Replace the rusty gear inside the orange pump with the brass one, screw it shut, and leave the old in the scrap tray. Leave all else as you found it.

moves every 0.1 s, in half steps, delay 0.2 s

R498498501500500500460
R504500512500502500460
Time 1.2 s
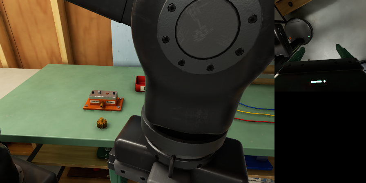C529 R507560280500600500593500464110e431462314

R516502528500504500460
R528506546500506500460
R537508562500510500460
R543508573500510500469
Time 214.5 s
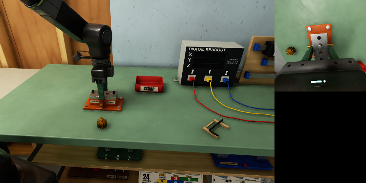C529 R466591406500600500506500600050e422466357

R497486500
R498486501
R499498498
hold
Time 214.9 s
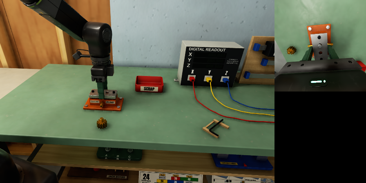C529 R466590406500600500506500600050e421466356

R499498498
hold
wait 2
R498498501
hold
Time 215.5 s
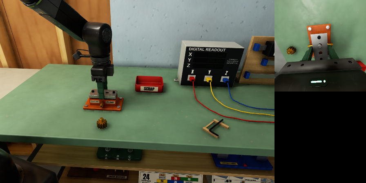C529 R466590406500600500506500600050e421466356

R500496500
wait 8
R499496498
hold
R499498498
R498500497
R498504497
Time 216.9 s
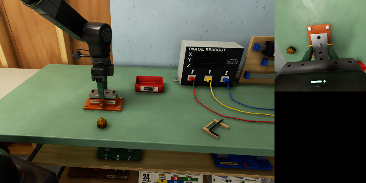C529 R466590406500600500506500600050e421466356

R498504497
R499504496
hold
R499500498
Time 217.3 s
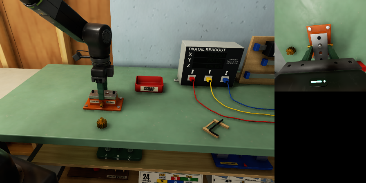C529 R466591406500600500506500600050e422466357

hold
hold
R499500498500500500514
R499500498500500500510
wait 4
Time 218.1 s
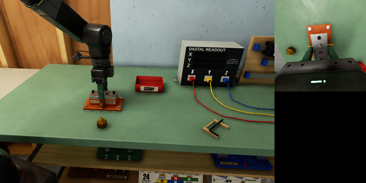C529 R466591406500600500506500600050e422466357

hold
R499498498
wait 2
R499494498
R499486498500502497500
R500478500500506497500
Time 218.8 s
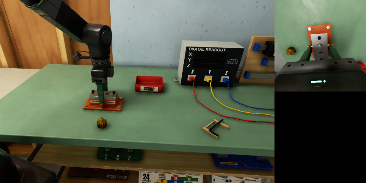C529 R466591406500600500506500600060e422466357

R499474498500508500500
R502474499500508500500
R503476498500512500460
R506482498500518500460
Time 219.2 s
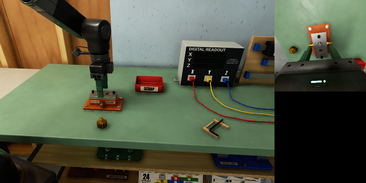C529 R466586406501600500510500599060e420465354

R509490499500524500460
R513496498500530500468
R515498497500532500500
R514500499500532500500
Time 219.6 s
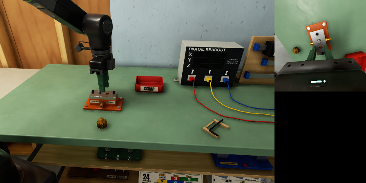C529 R468583405501600500525500597020e420465352

R514500499500534500500
R513500498500534500500
R513500498500532500500
R512500499500532500500
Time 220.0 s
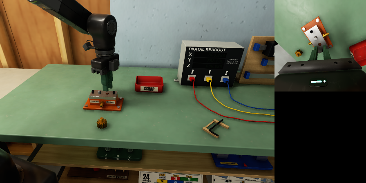C529 R471583405501600500549500587017e422465353

R514500499502534499500
R514498499502534499500
R513500498500534500500
R509502499500534500500
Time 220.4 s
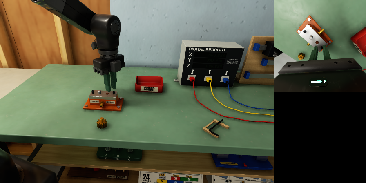C529 R475583405501600500570499572017e423466354

R506504498500532500500
R502504499500524500500
R499502498500516500500
R499500498
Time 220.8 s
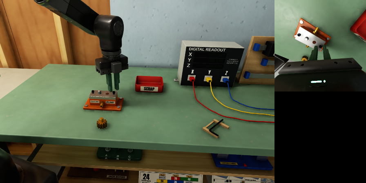C529 R477584405501600500585500553017e425466355

hold
hold
R499502498
R499504498
R499506498500502500500
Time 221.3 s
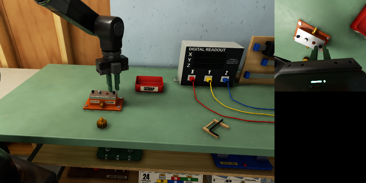C529 R477584405501600500587500549017e425466355

R499508498
R498508497
R498508497
R499506498
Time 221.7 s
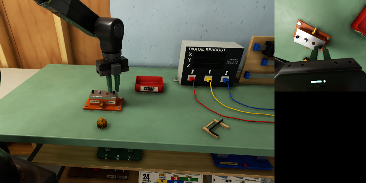C529 R477586405501600499588500548017e425467356

R499504498
hold
hold
hold
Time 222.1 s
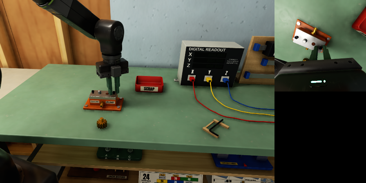C529 R477588405501600499588500548017e426467357

R500498500500500500497
hold
hold
R498500497500500500497
hold
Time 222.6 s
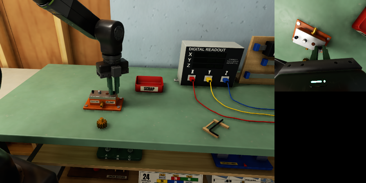C529 R477588405501600499588500548014e426467357

R499498498500500500497
hold
hold
hold
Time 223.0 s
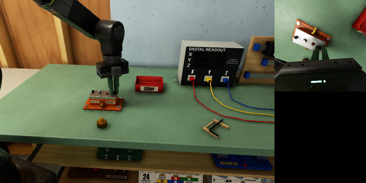C529 R477588405500600499588500548009e426467357

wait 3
R499498498500492500500
R499498498500474500500
R499498498500462500500
R499498498500460500500
R499498498500460500500
R497498500500460500497
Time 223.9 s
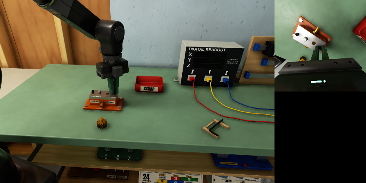C529 R477588405501600499579500562009e426467357

R496498498500460500500
R498498497500460500500
R498498497500458500500
R498498497500458500500
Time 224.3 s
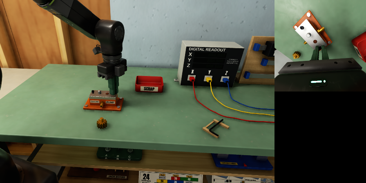C529 R477588405501600499556500583009e426467357

R499498498500460500500
R499498498500460500500
R499498498500460500500
R499498498500462500500
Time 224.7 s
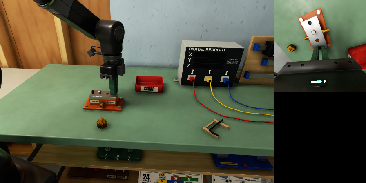C529 R477588405501600500528500596009e426467357

R499498498500476500500
hold
hold
R499498498500494500500
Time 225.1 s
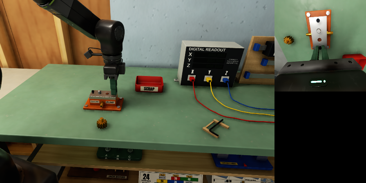C529 R477588405501600500503500600009e426467357

R497498500500462500500
R497498500500426500500
R499498498500416500500
R499498498500446500500
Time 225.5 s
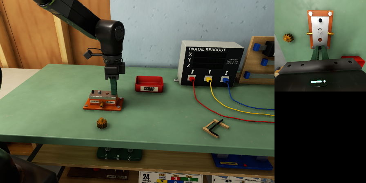C529 R477588405501600500490500600009e426467357

hold
hold
hold
R499498498500500500508
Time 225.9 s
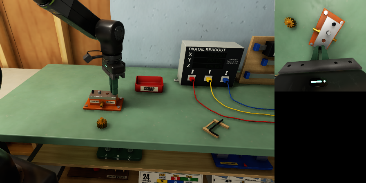C529 R477588406501600500452500588008e426467357

hold
hold
hold
hold
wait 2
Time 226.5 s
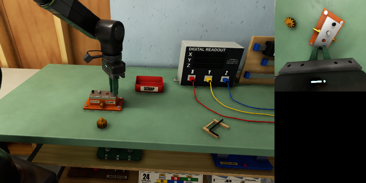C529 R477588406501600500452500588016e426467357

R499500498500526500500
R499500498500574500500
R497498500500608500500
R497498500500618500500
R497500500500618500500
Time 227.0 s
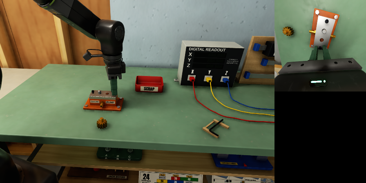C529 R477588405501600500487500599016e426468357

R498500497500618500500
R498498497500618500500
R499498498500618500500
R500500500499618498500
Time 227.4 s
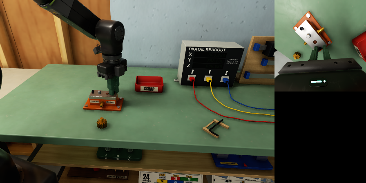C529 R477588405500600499569500572016e426468357

R499500498499618498500
R497498500500618500500
R499498498502618499500
R499500498502618499500
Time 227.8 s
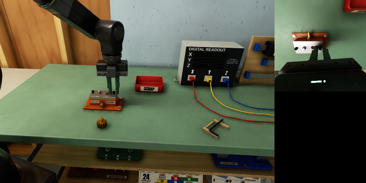C529 R476588405500600499600500491016e426468358

R499500498500618500500
R499498498501592502500
R499498498500544500500
hold
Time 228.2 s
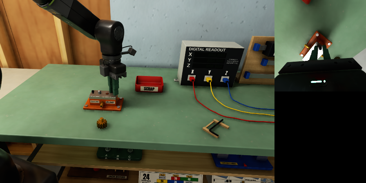C529 R476588405500600499557500418016e426467357

R499500498500500500500
hold
R499498498
hold
hold
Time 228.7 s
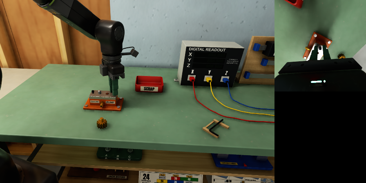C529 R476588405500600500548500412016e426468357

hold
R499500498500500500497
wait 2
R499498498500500500497
hold
R499498498500500500497
